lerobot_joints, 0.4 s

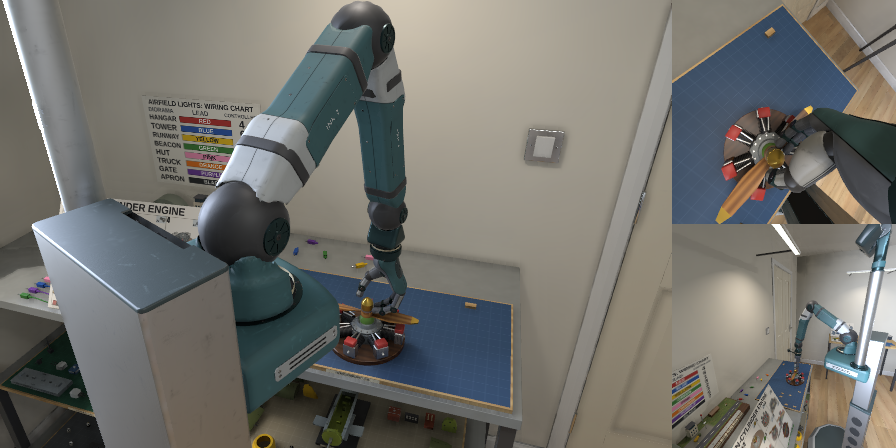R joints -8 48 119 13 73, 446 89 126, -25 55 -80, 33 -73 -60, 34, tips 15 22 124, 24 71 125, 7 71 126. Torso joints 838. Base. Camera -278 -458 794, 66 59 -47, 66 -75 -1
{"j1.pos": -7.7, "j2.pos": 48.4, "j3.pos": 119.3, "j4.pos": 12.5, "j5.pos": 73.5, "grip.pos": 35, "thumb_x.pos": 14.8, "thumb_y.pos": 22.4, "thumb_z.pos": 124.1, "index_x.pos": 23.8, "index_y.pos": 71.1, "index_z.pos": 125.4, "middle_x.pos": 6.8, "middle_y.pos": 71.3, "middle_z.pos": 125.6, "t1.pos": 838.5, "forward.pos": 0.0, "left.pos": 0.0, "turn_left.pos": 0.0}

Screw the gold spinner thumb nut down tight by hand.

{"j1.pos": -9.6, "j2.pos": 50.4, "j3.pos": 112.5, "j4.pos": 17.4, "j5.pos": 23.2, "grip.pos": 35, "thumb_x.pos": 14.8, "thumb_y.pos": 22.5, "thumb_z.pos": 124.1, "index_x.pos": 23.9, "index_y.pos": 71.0, "index_z.pos": 125.4, "middle_x.pos": 6.8, "middle_y.pos": 71.2, "middle_z.pos": 125.7, "t1.pos": 838.5, "forward.pos": 0.0, "left.pos": 0.0, "turn_left.pos": 0.0}
